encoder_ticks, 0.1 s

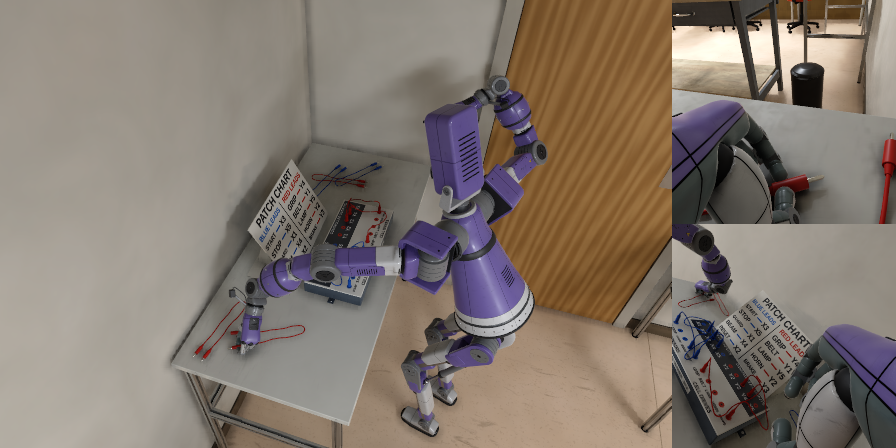R joints 144 103 -70 105 134 -96 -29, 288 -385 418, 16 22 -96, 59 76 27, 11, tips 17 28 106, 18 65 108, 6 44 74, -10 40 66. L joints -67 147 9 42 112 -58 162, 514 612 -2, 29 37 -88, 79 -62 0, 1, tips 18 -34 106, 19 -56 108, 6 -45 64, -10 -42 57. Torso joints 444. Base. Camera -290 1122 1466, 43 -57 -70, -80 -60 -1
3691,3215,1254,3243,3576,952,1720,11,17,28,106,18,65,108,6,44,74,-10,40,66,1290,3718,2155,2523,3323,1383,3887,1,18,-34,106,19,-56,108,6,-45,64,-10,-42,57,444,0,0,2048

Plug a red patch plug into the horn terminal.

3691,3215,1254,3243,3576,952,1720,11,18,27,107,17,65,107,6,44,74,-10,40,66,1301,3715,2152,2531,3320,1381,3886,0,18,-37,105,20,-51,106,6,-45,64,-10,-42,57,444,0,0,2048
